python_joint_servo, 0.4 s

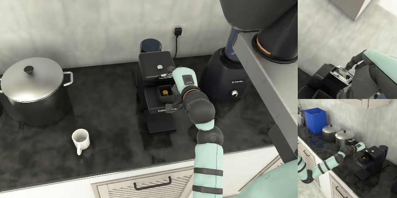R joints 17 11 110 -24 -46 12, 605 -71 331, 59 0 -81, 81 0 59, 32, tips 15 14 124, 23 79 126, 5 44 74, -11 40 66, -27 38 59. Torso joints 480. Camera 27 184 1026, 58 -17 -80, -20 -98 7
arm.servo_j([0.294, 0.190, 1.914, -0.411, -0.799, 0.214])
arm.gripper.move(0.032)
arm.move_thumb(0.015, 0.014, 0.124)
arm.move_index(0.023, 0.079, 0.126)
arm.move_middle(0.005, 0.044, 0.074)
arm.move_ring(-0.011, 0.040, 0.066)
arm.move_little(-0.027, 0.038, 0.059)
torso.move(0.480)

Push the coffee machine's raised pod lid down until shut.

arm.servo_j([0.332, -0.030, 1.861, -0.355, -0.340, 0.095])
arm.move_index(0.023, 0.078, 0.126)
arm.move_ring(-0.011, 0.040, 0.065)
arm.move_little(-0.027, 0.037, 0.059)
